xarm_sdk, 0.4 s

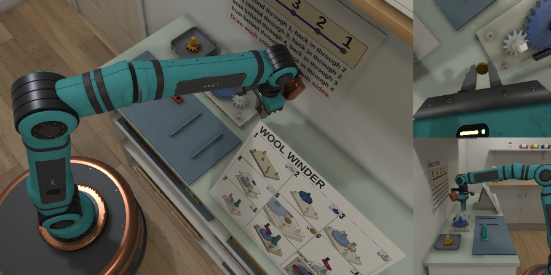R 767 30 71, 0 0 -100, -13 99 0, 25. Base. Camera 410 -445 1001, 16 41 -90, 96 -28 4
arm.set_servo_cartesian([766.7, 29.5, 70.9, 180.0, -0.1, -172.3])
arm.set_gripper_position(191)
base.move(0.0, 0.0, 0.0)

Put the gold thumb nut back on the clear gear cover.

arm.set_servo_cartesian([738.6, 39.3, 80.8, 180.0, -0.1, -124.9])
arm.set_gripper_position(130)
base.move(0.1, -0.2, 0.0)
